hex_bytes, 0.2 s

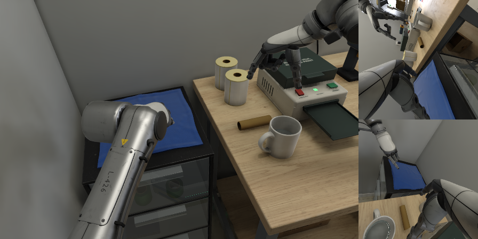R 219 370 570, 0 100 0, -85 0 53, 73, tips 9 -10 133, 17 112 134, 7 47 81, -11 43 71. L -106 464 503, -29 79 54, -86 3 -51, 74, tips 9 10 133, 16 -112 134, 7 -47 81, -11 -43 71. Camera 562, -4 65 76, 100 7 0

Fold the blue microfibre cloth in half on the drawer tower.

80080080080080080049F80080080080080080080080080080080080070A7CF8478866A48B44BF800800800800800800800800800800800800
